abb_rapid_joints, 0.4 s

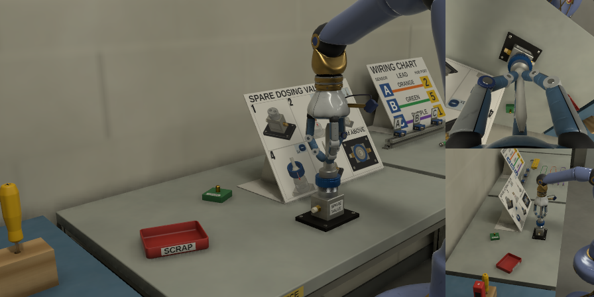R joints 45 11 7 101 -1 68 -104, 383 -259 151, 0 0 -100, 41 91 0, 6, tips 0 -11 146, 11 6 147, -9 5 147. Torso joints 456. Camera 57 733 443, 50 -83 -25, -86 -51 -4
MoveAbsJ [44.9,11.3,7.1,100.7,-1.3,68.2,-103.5], vmax, fine, tool0;
g_MoveTo 6.3;
Set_thumb [0.0,-11.2,146.3];
Set_index [10.6,6.1,146.7];
Set_middle [-8.9,4.7,146.7];
Set_torso [456.3];

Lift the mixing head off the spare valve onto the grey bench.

MoveAbsJ [44.9,11.2,7.0,100.4,-1.3,68.7,-103.5], vmax, fine, tool0;
g_MoveTo 5.3;
Set_thumb [0.0,5.0,137.2];
Set_index [-12.3,-6.9,131.7];
Set_middle [14.2,-7.4,130.7];
